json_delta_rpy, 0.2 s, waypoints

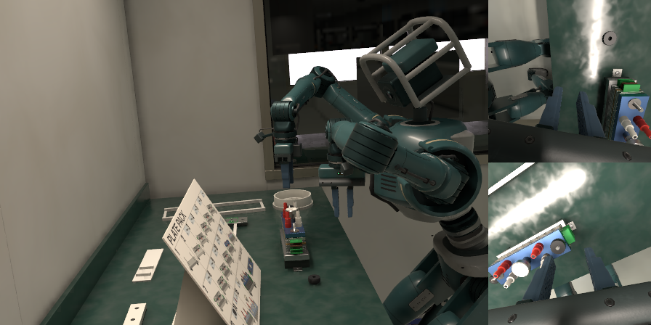R 384 -104 964, 0 0 -100, -26 -97 0, 43. L 261 125 936, 0 0 -100, 97 -23 0, 22. Base. Camera 461 1409 1365, 3 -98 -21, -100 -1 -8

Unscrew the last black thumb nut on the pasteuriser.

{"right": {"position": {"x": 0.6, "y": 4.4, "z": -3.0}, "rotation": {"roll": 0.0, "pitch": 0.0, "yaw": -9.0}}, "left": {"position": {"x": -0.1, "y": 0.1, "z": -0.1}}, "base": {"forward": -0.2, "left": -0.1, "turn_left": 0.0}}
